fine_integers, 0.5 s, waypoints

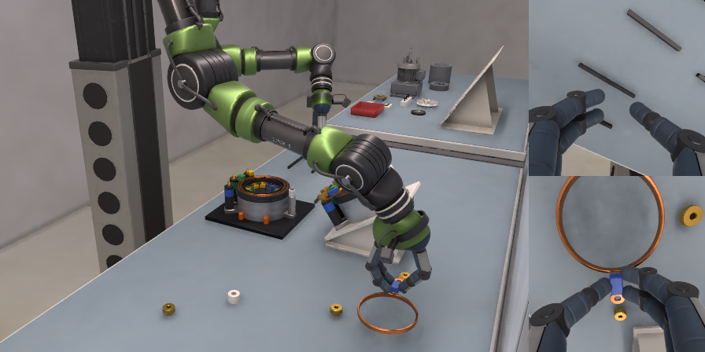R 590 -381 857, 2 14 -99, -98 19 1, 8, tips 0 -13 144, 12 12 146, -12 12 146. L 362 258 892, 0 0 -100, 22 -98 0, 26, tips 0 22 146, 12 -21 147, -12 -21 147. Base. Camera 548 -1153 1365, -22 90 -38, 97 24 0
59044,-38141,85686,-19297,23401,1418,801,0,-1329,14447,1152,1198,14626,-1151,1165,14595,36236,25793,89243,31207,3432,-16,2575,0,2213,14551,1152,-2083,14674,-1151,-2063,14660,0,0,0

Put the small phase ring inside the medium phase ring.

48451,-29977,91064,-25853,17568,1856,0,0,-256,14028,1151,278,14277,-1151,281,14254,36206,25821,89243,31202,3431,6,2566,0,2206,14555,1152,-2094,14710,-1152,-2070,14716,4,-1,-1
